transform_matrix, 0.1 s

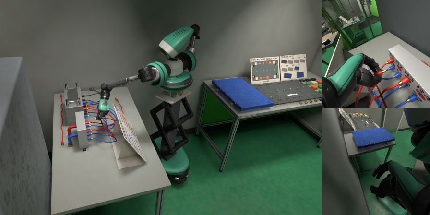R 250 -291 1140, 26 -42 -87, -94 -30 -14, 29, tips 15 25 124, 24 69 125, 6 68 125, -10 40 66, -21 39 59. L 94 715 1041, 13 29 -95, 84 -54 -5, 13, tips 15 -33 125, 23 -61 125, 6 -61 125, -10 -43 56, -22 -42 51. Base. Camera -1098 1496 2093, 52 -65 -56, -74 -66 8
right matrix: 0.205 -0.944 0.258 0.250 -0.857 -0.300 -0.418 -0.291 0.472 -0.135 -0.871 1.140; gripper: 0.029; thumb: 0.015 0.025 0.124; index: 0.024 0.069 0.125; middle: 0.006 0.068 0.125; ring: -0.010 0.040 0.066; little: -0.021 0.039 0.059
left matrix: 0.527 0.840 0.132 0.094 0.788 -0.540 0.295 0.715 0.319 -0.052 -0.946 1.041; gripper: 0.013; thumb: 0.015 -0.033 0.125; index: 0.023 -0.061 0.125; middle: 0.006 -0.061 0.125; ring: -0.010 -0.043 0.056; little: -0.022 -0.042 0.051
base: 0.000 0.000 0.000

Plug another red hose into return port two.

right matrix: 0.205 -0.944 0.257 0.250 -0.857 -0.300 -0.419 -0.291 0.473 -0.134 -0.871 1.140; middle: 0.006 0.069 0.125; ring: -0.010 0.041 0.066
left matrix: 0.498 0.858 0.125 0.088 0.803 -0.510 0.307 0.727 0.327 -0.052 -0.944 1.007; gripper: 0.000; thumb: 0.017 -0.052 0.119; index: 0.022 -0.052 0.122; middle: 0.006 -0.053 0.121
base: 0.000 0.000 0.001
